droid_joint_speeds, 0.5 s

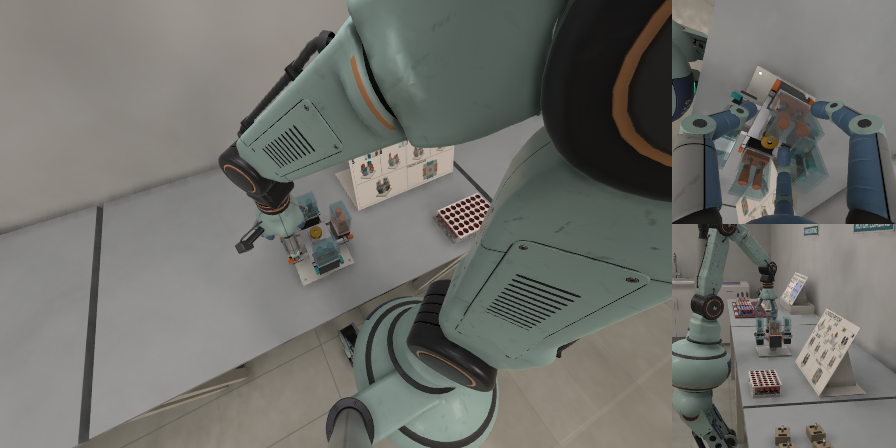R joints -33 1 126 -6 46 37, 295 185 186, 3 0 -100, 100 0 3, 70, tips 0 -43 147, 37 21 147, -37 22 147. Torso joints 291. Base. Camera 32 182 665, 45 -21 -87, -42 -91 0

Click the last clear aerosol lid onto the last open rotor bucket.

[-0.01, -0.09, -0.07, 0.01, 0.16, -0.01, 0.51, 0.000, 0.000, 0.000, 0.000, 0.000, 0.000, 0.000, 0.000, 0.000, 0.000, 0.000, 0.000, 0.000]
